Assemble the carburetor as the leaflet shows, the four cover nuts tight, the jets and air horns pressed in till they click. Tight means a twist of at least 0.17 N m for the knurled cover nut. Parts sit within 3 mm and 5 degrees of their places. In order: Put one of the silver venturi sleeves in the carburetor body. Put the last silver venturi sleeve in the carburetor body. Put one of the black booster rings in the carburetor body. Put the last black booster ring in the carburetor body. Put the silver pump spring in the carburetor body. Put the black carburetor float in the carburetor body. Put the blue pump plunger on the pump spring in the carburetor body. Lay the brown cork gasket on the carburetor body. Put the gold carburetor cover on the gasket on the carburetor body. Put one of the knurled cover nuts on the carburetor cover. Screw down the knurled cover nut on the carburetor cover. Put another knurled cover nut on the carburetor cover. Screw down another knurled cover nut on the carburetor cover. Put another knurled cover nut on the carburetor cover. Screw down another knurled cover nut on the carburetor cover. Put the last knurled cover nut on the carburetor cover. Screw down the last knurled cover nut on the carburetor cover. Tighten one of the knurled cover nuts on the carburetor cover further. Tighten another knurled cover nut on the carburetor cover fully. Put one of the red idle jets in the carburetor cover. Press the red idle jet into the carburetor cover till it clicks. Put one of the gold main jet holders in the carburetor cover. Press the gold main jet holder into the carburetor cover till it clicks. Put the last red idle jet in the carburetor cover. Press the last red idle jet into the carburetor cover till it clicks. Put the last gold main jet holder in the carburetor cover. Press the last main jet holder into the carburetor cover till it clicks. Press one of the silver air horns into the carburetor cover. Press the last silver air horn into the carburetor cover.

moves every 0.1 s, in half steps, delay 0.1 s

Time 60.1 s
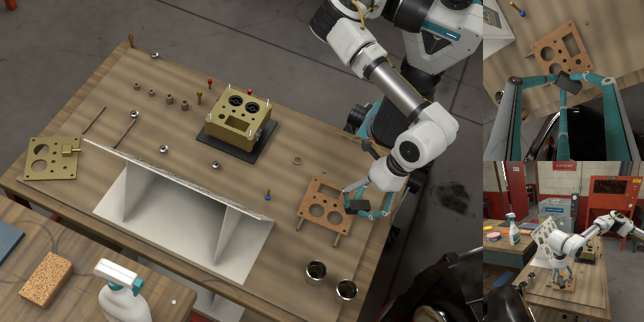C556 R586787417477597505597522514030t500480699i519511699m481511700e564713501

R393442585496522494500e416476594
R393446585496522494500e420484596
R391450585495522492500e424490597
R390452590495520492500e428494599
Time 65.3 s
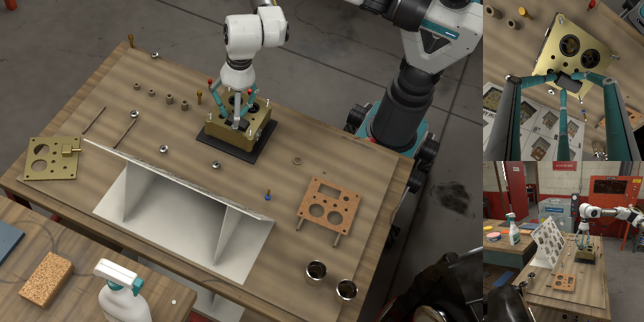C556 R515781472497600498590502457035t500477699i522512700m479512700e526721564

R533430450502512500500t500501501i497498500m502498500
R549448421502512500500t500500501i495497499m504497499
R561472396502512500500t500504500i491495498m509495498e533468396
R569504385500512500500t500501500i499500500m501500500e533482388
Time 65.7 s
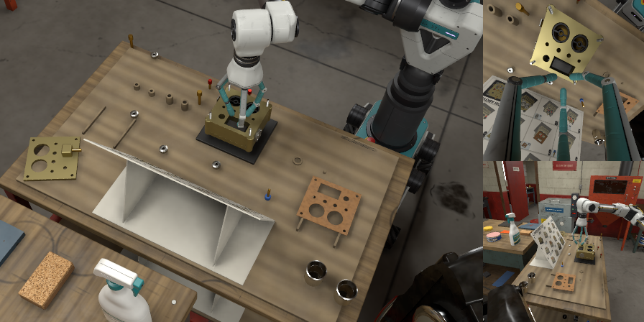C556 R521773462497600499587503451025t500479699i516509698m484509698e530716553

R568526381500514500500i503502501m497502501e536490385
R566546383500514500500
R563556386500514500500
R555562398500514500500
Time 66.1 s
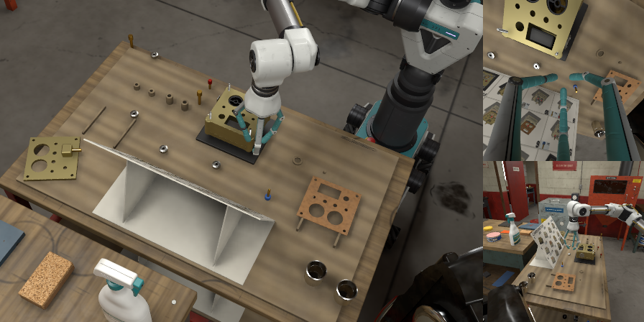C556 R531778443497600501583503445029t500479699i518511699m481511699e536714535

R548562411500512500500
R539560429498512500500e525528430
R532556444498512500500e522526442
R522548464498510500500e513522461
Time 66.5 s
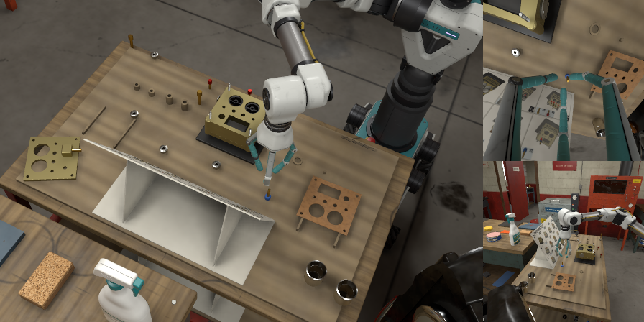C556 R538789430497600501579503439029t500479699i518511699m481511699e541718523

R513538479500508500500
R507524491
hold
hold
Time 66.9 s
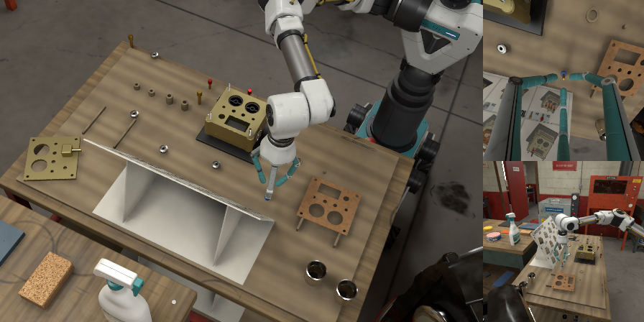C556 R539794427497600501577503437029t500479699i518511699m481511699e542720520

hold
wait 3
R502508502
R502518502t500502500i498499500m502499500
R500526504t500504500i496498500m504498500
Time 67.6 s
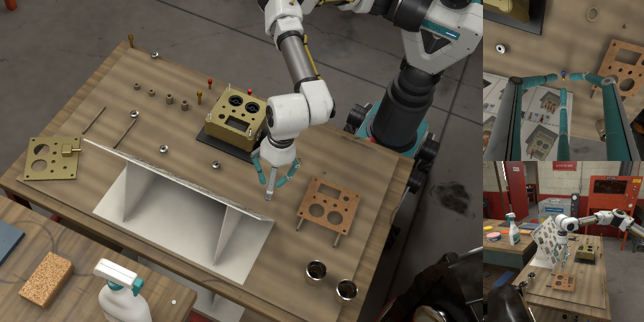C556 R539795427497600501577503437029t500479699i518511699m481511699e541721520

R500526504t500500501i500499500m501500500
R502516502t500503499i494497498m505497498
Rt500502500i499499500m501499500
Rt500504499i496498499m504498499
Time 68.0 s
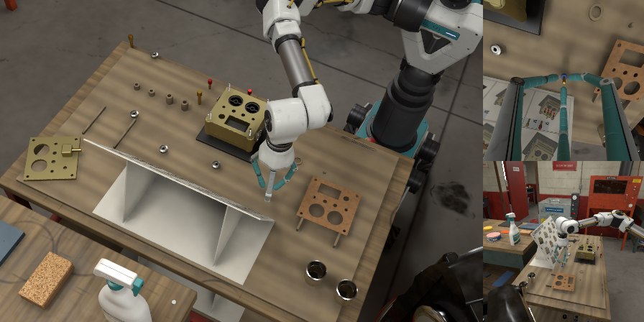C556 R539799428498600501577503437020t500483699i514508698m486508698e541723520

Rt500500501i501500501m499500501
R502498502t500500501i499500500m500499500
Rt500504499i494497499m505497499
Rt500501499i500500501m500501500
Rt500505499i496497499m505498499
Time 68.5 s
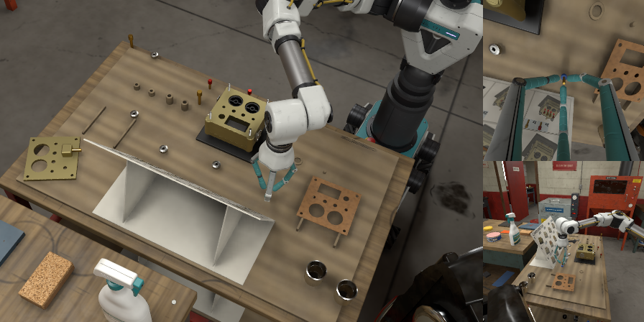C556 R539799428497600501577503437012t500487699i510506698m489506698e541723520

Rt500500501i500500501m499500501
Rt500502501i497498500m502499501
Rt500503501i498499501m502499501
Rt500504500i496498500
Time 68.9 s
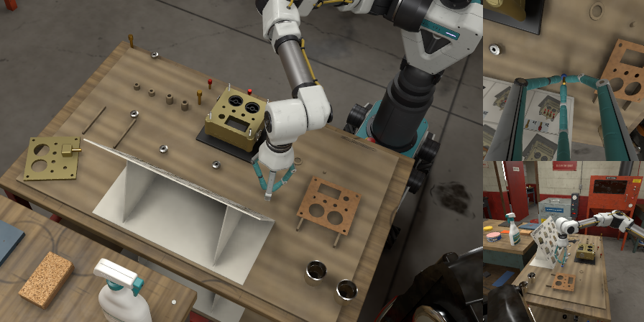C556 R539799428498600501577503437010t500488699i509505699m490506699e541723520

Rt500505500i496498500m504498500
Rt500505500i499500500m504498500
Rt500501500i499500500m501499500
Rt500503498i493496497m506496497
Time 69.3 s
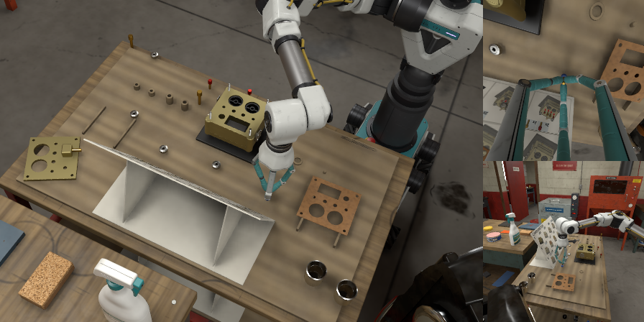C556 R539799428498600501577503437004t500493700i508505700m492505700e541723520

Rt500507497i487492495m511493495
Rt500506497i490494496m509495496
R504498502i492496497
Rt500506498
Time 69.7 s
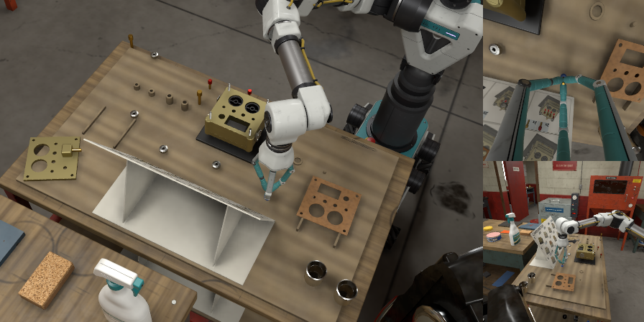C556 R539799428498600501577503437002t500493699i506503699m492504699e541723520

Ri491496496
R502498500m510495496
hold
Rt500507498
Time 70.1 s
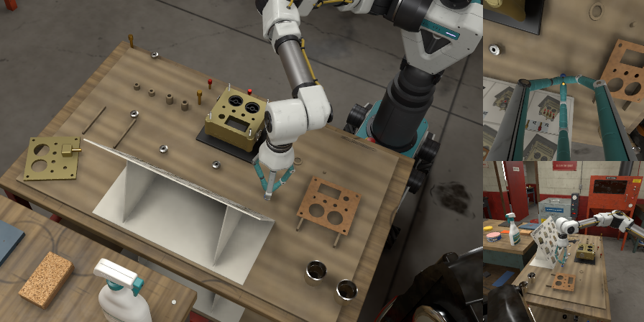C556 R539799428497600501577503437002t500493699i506503699m492504699e541723520

R502494502i490496496
R500474506502502498500m511495495
R495450510504504498500t500507497i490495496
R484426525508508497500m512494495e512474499
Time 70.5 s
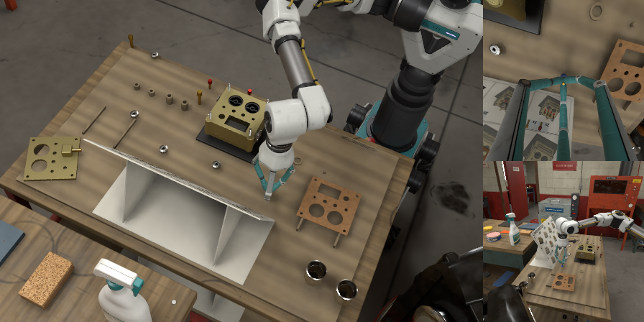C556 R538798428498600502577503436002t500494699i506503699m492505699e541722520

R471414544510508497500i489495495e507470510
R454412567512508497500e498470524
R442418586514508495500m512493495e487476539
R430426599514510495500e481482545
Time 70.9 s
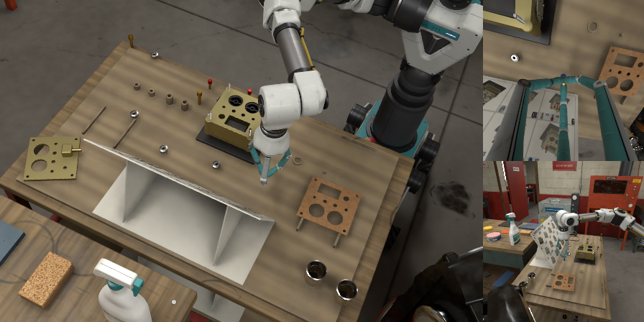C556 R533785435500600507574505433002t500494699i506503699m492505699e541717524

R427434607514510495500t500508498i488495496m513493495e479484551
R423446609514510497500
R423454609514508497500
R427466605514508497500
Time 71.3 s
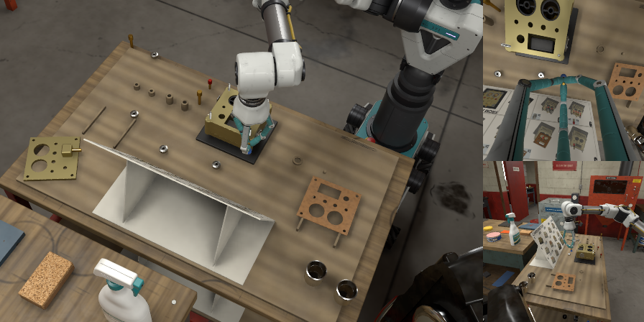C556 R521775452503599514571508430002t500494699i506504699m492505699e537714534

R434474599514508497500e483502539
R444486586514508497500
R453494573514508497500
R469508552512508499500
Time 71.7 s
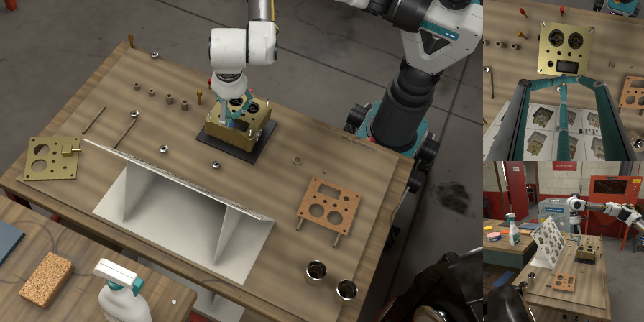C556 R510772467506598520568511427002t500494699i506504699m492505699e534714541

R482518535510506499500
R495516520
hold
hold
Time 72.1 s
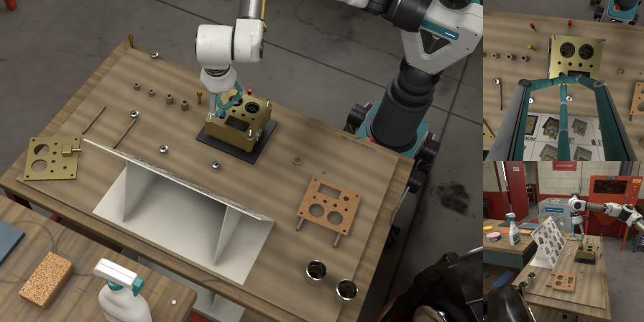C556 R507774473507597525566514426002t500494699i506504699m492505699e533716543

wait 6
R502498502
R500502504
R498506506t500507497i487495495m513493495
R498510506
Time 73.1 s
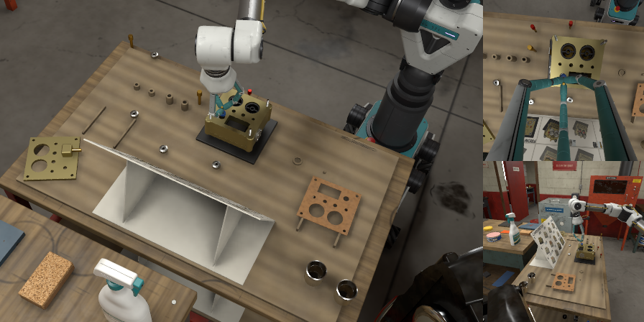C556 R507775474507597525566515426002t500494699i506504699m492505699e532716543

R500512504
R502510502
R504508502496500502500
R506506506488500505500
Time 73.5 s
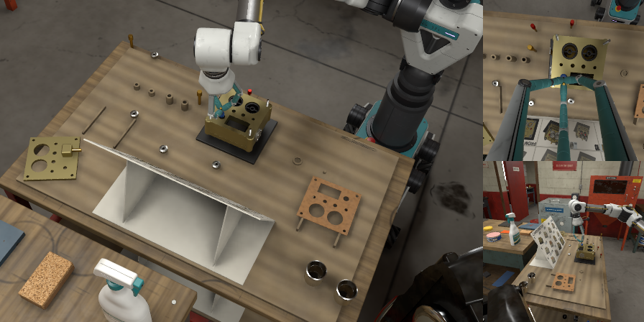C556 R506777474507597525566515426002t500494699i505504699m492505699e532717544

R507504514477500510500
R509502519471500512500e478508596
R510502523467500512500
R511504519471500510500
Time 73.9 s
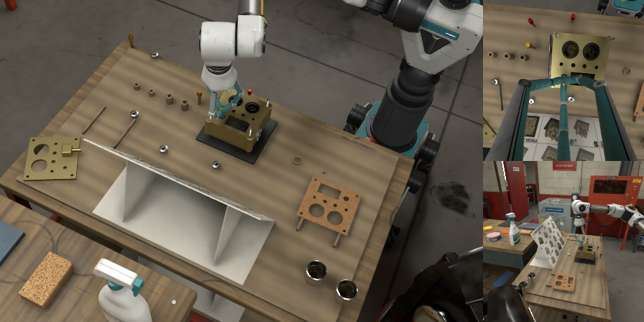C556 R506778475502599514565509424002t500494699i505504699m492505699e528718557

R507508514
R507510508488500503500
R504512504
R504514504496500500500
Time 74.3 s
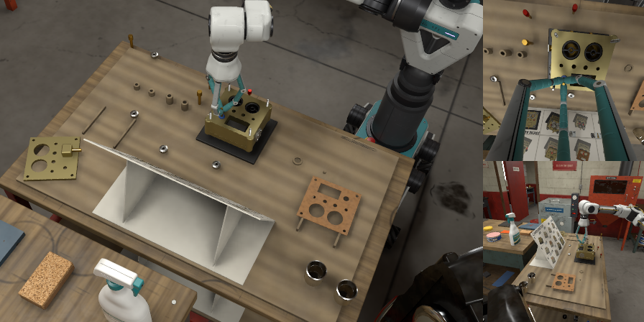C556 R507780477498600503565503424002t500494699i505504699m492505699e527720565

R504512504
hold
hold
hold
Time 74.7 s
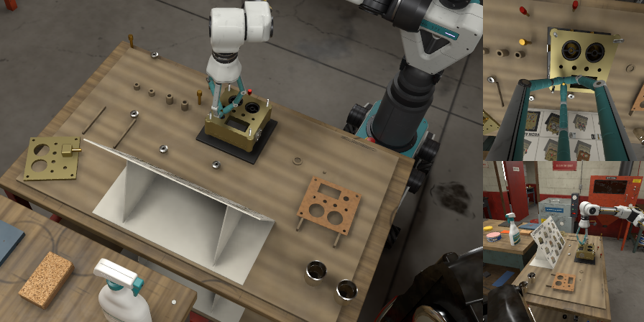C556 R507782477498600501565502424002t500494699i505504699m492505699e526722567

Rm514494495
hold
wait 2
R502498500500500502500t500503499i493497497m508496497
Rt500501500i499500500m501500500
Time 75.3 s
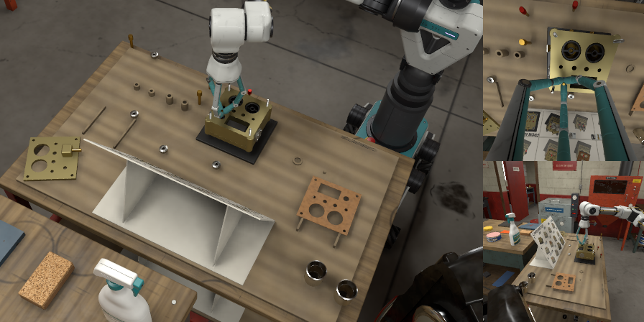C556 R507782477499600502565502424002t500494699i505504699m492506699e526722567

Rt500499500i501500500m499500500
R502494502t500498500i501501500m499501500
R506476500500504500500t500498500i502501500m498501500
R514452493500510500500t500497500i502501500m498501500
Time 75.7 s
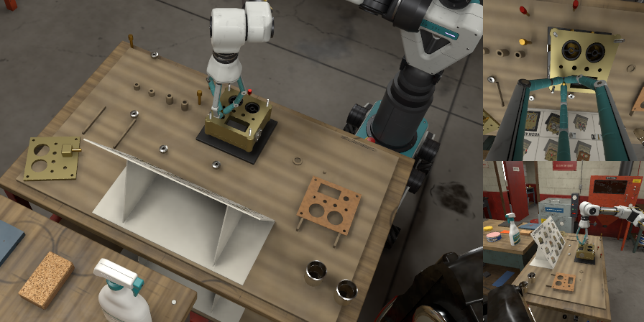C556 R507782477498600502565503424006t500492699i507505700m490507700e526721567

R536440474498520500500t500493500i506503500m495503500e514466473
R563444452498530500500t500493500i506503500m497501500
R588462432500536500500
R605482421500540500500
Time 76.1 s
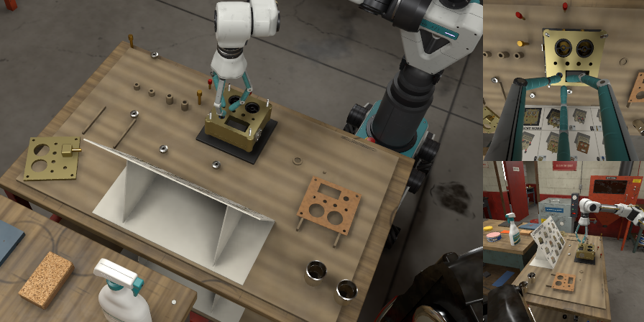C556 R513774472498600501556502417018t500485699i513508700m486509700e529716561

R613500414500540500500e525470424
R615512414500542500500e527474422
R617520414500542500500e531476418
R616528412500542500500e534482412
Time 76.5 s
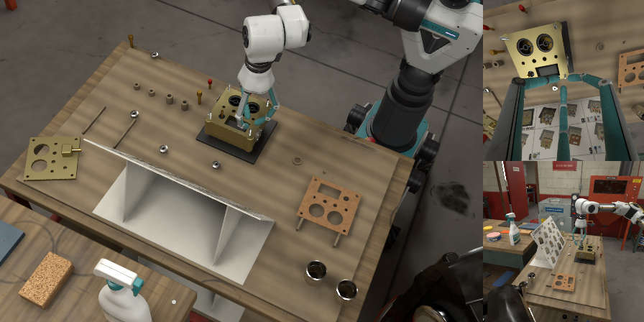C556 R530774459498600502536503407019t500484699i514509700m486508700e533710549

R614532410498540500500e536486411
R614534412498540500500e540490407
R615540414498540498500e542494409
R615546416498542498500t500498501i501500500m499500500e546498407
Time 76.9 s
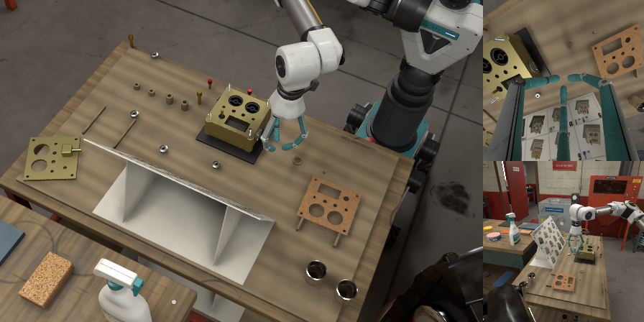C556 R547779444498600503514503401019t500484699i514509700m486508700e540708535

R613550416498542498500e550502406
R609552419498542500500t500497500i502501500m498501500
R601554425498540500500t500493500i506504500m494504500
R590554432498540500500t500499500i502501500m498501500
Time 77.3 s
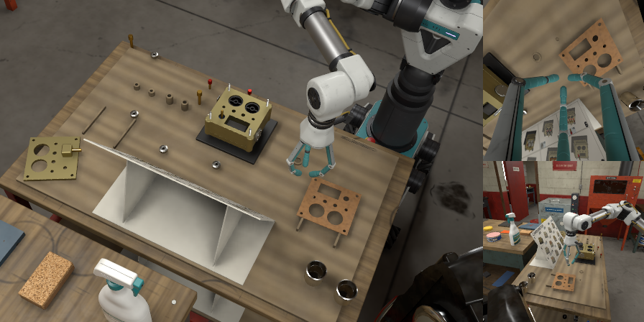C556 R565788431499600503491503400024t500481700i516509700m484509700e549708520

R573554447498540500500t500495500i505503500m495503500e540520433
R557554458498540500500t500498500i502501500m498501500e536516443
R538548475500534500500t500492500i507504500m493504500
R525540486498524498500t500491500i508505500m492505500
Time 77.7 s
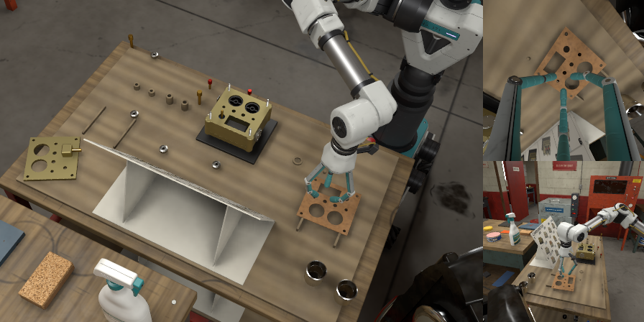C556 R576797422500600503470502405035t500476700i521512700m479512700e555710511

R514526493498514500500t500492500
hold
R504504500500502500500
hold
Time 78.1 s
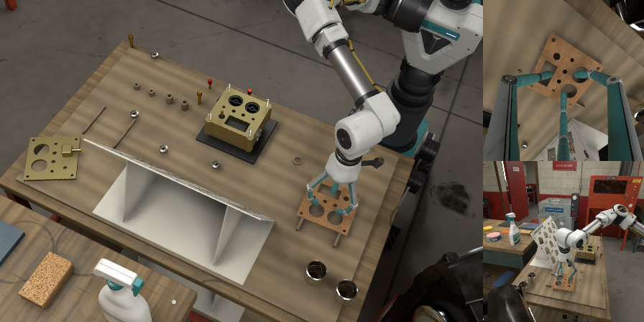C556 R577801421500600502462502408053t500467700i529517700m471517700e556711510

R502498502
hold
hold
R506498502
R508502499
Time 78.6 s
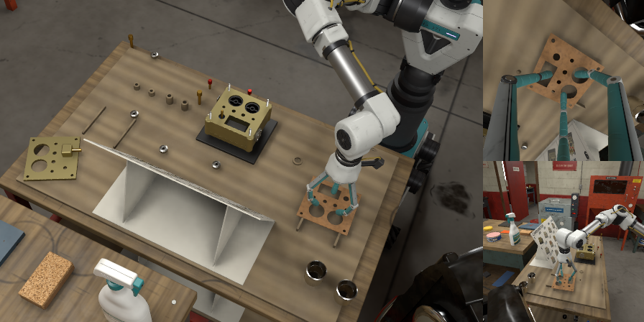C556 R578801421500600503462502408054t500467700i529517700m471517700e555711510

R506508500
R506514500
R502514502
R502508502
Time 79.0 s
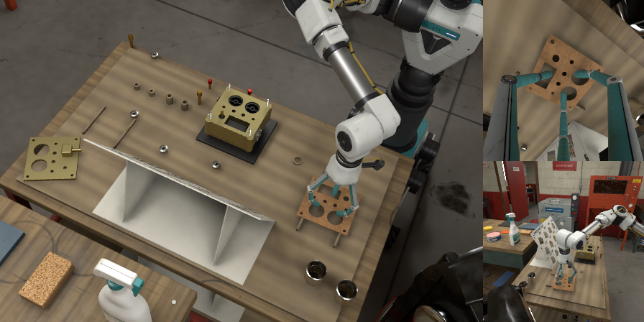C556 R578803421500600503462502408054t500467700i529517700m471517700e555712509

hold
Rt500503500i497498500m503498500
Rt500509500i492495500m508495500
Rt500513500i489493500m511493500
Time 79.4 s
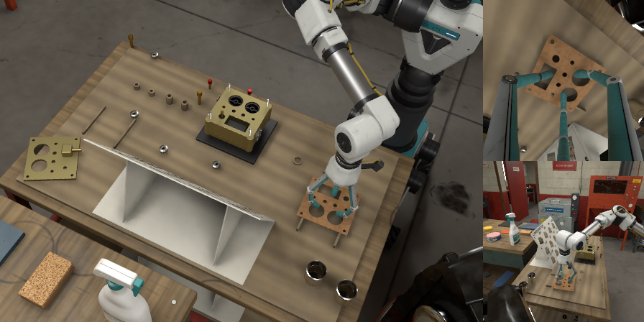C556 R578804421500600503462502408045t500471700i525515700m475515700e555712509

Rt500503499i496498499m504498499
Rt500503498i496497498m504497498
Rt500506499i493495498m507495498
hold
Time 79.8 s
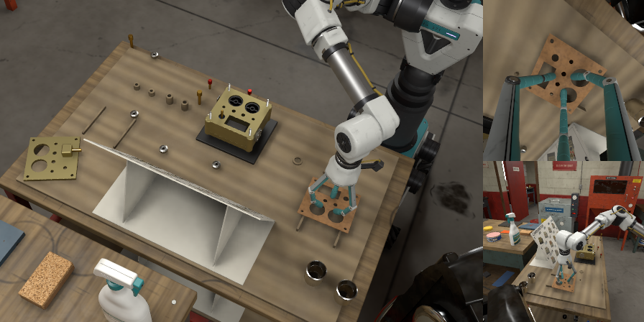C556 R578804421500600503462503408033t500475699i519512699m481511699e555712509

Rt500506499
hold
hold
R502478502498482500500
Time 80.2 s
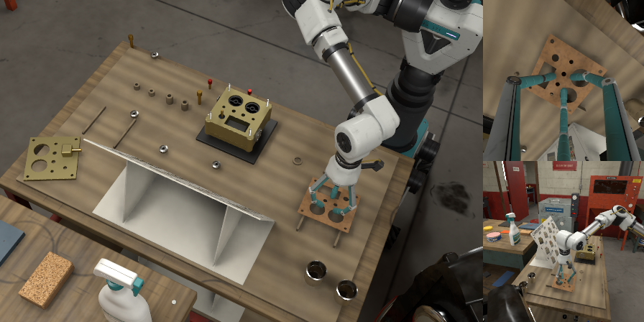C556 R578804421500600503462502408032t500475699i518511699m482511699e555712509

R498456506498462500500e495492510
R489432517498436502500
R476418532498416502500
R459416549498404504500e460488559
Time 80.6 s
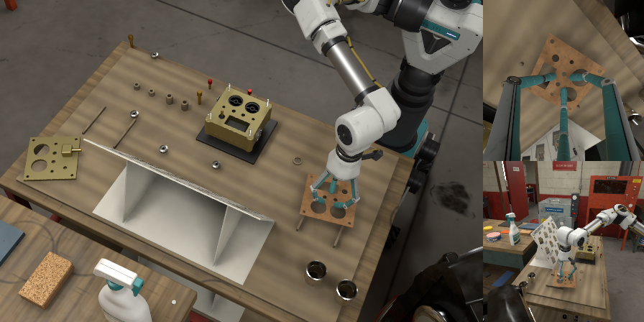C556 R577795423499600501489501401030t500476699i517511699m483511699e553710513

R442416564498400504500
R433422575498398504500
R427432581498398504500
R421440585498398506500e440512594
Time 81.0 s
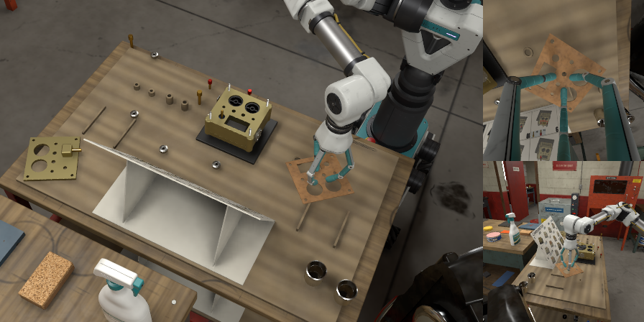C556 R567783434497600499543500410030t500476699i517511699m483511699e544709526

R418448588498398506500e444514596
R420452590501398508500e450518592
R420456590501398508500e452526591
R420462592501398508500e456528595
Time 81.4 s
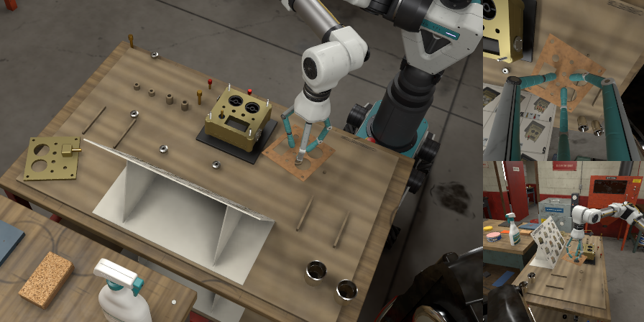C556 R553776448495600495584501446030t500476699i517511699m483511699e535711542

R418466594501398508500
R416470596501398510500
R416476596501398510500
R416484594503396512500e472542594
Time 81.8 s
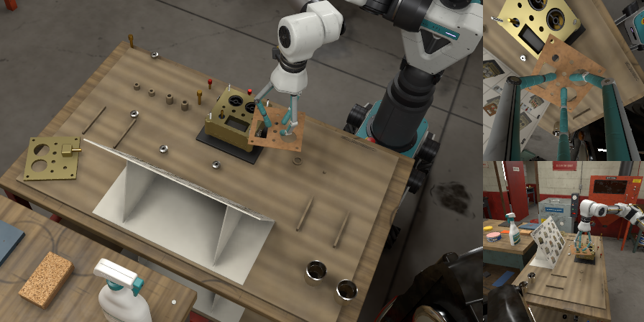C556 R539771463494599492600506499030t500476699i517511699m483511699e529717558

R418492592503396512500
R423498583503398512500
R431504575503398512500
R442514560503398512500e488542561
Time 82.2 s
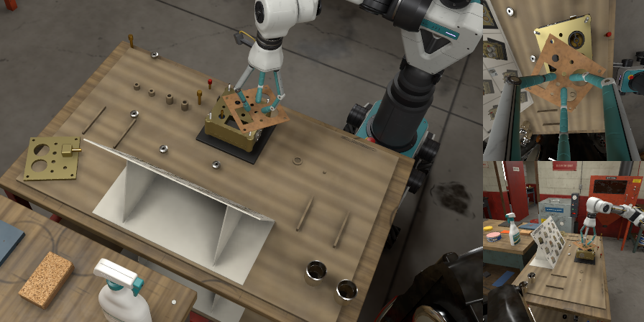C556 R526771477494599489585511552030t500476699i517511699m483511699e525724571

R455522547503400512500
R470526532503416512500
R483528517503434510500
R495520508500458506500
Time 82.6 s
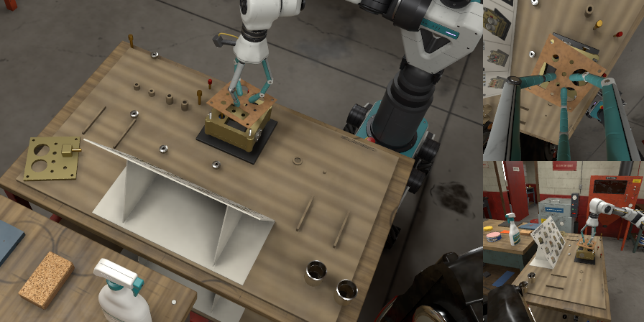C556 R519775483494599487550514586030t500476699i517511699m483511699e524729578

hold
hold
hold
hold
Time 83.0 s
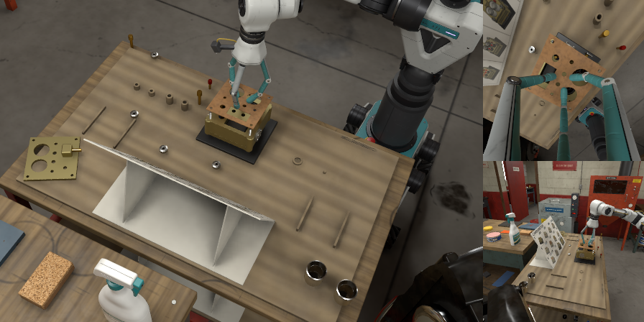C556 R518776483494599486541515590030t500476699i517511699m483511699e524730579

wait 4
R502498500502500500500
R502500496506500498500
R500502494510500495500
R499502492512500493500
R500502494510500495500
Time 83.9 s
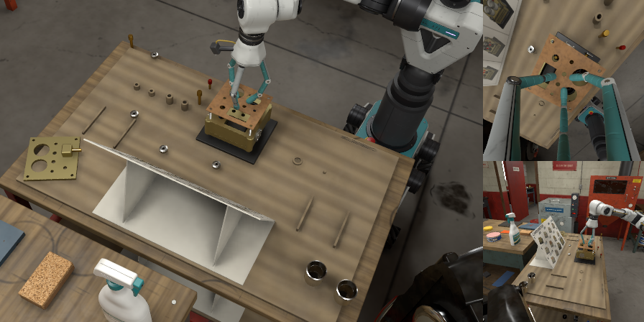C556 R518777482496599490541511590030t500476699i517511699m483511699e524729575

R500502498
R502504500
R502506500502500500500
hold
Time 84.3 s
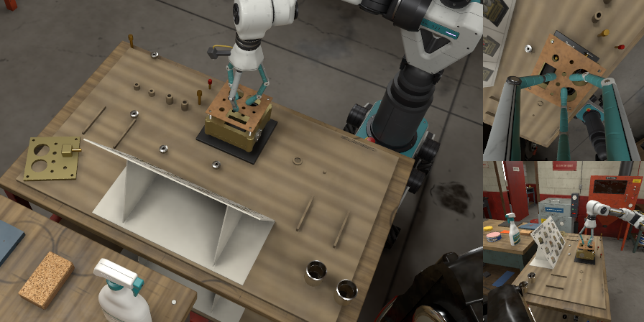C556 R518778482497600493542507591030t500476699i517511699m483511699e524729574

hold
hold
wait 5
R502500502
R502504502
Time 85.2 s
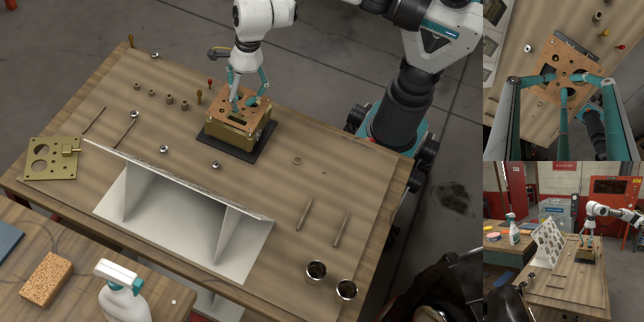C556 R517779482498600494542507591030t500476699i517511699m483511699e524729573

R502508502
R502512500
R502512500
R504514500
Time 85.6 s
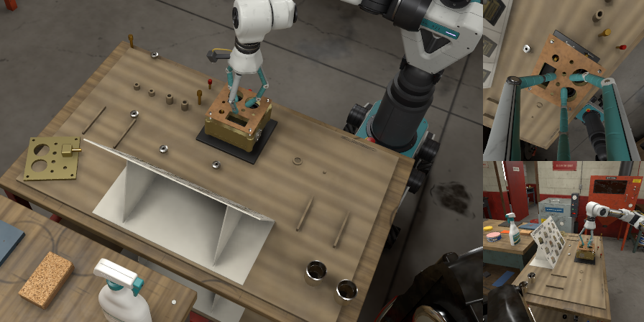C556 R517781482498600494541507591030t500476699i517511699m483511699e524730574

R504512500
R504512502
R504512502
R504512502
